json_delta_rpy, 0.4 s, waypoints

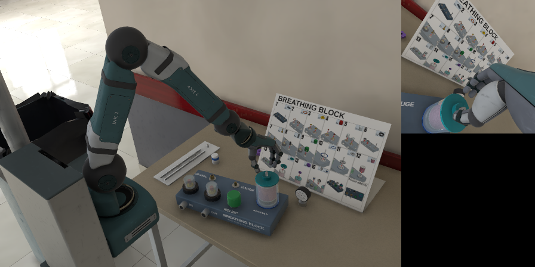R 482 -218 191, -1 -9 -100, 93 -37 2, 40, tips 15 19 125, 21 73 125, 4 74 126. Base. Camera -354 -816 996, 58 61 -54, 66 -74 -12

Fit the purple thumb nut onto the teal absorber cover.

{"arm": {"position": {"x": 63.2, "y": 97.8, "z": -2.9}, "rotation": {"roll": 1.1, "pitch": -0.4, "yaw": 11.8}, "grip": 0.47, "thumb": {"thumb_x": 0.0, "thumb_y": -2.5, "thumb_z": -0.1}, "index": {"index_x": 0.0, "index_y": 4.4, "index_z": 0.0}, "middle": {"middle_x": 0.0, "middle_y": 3.0, "middle_z": 0.0}}}
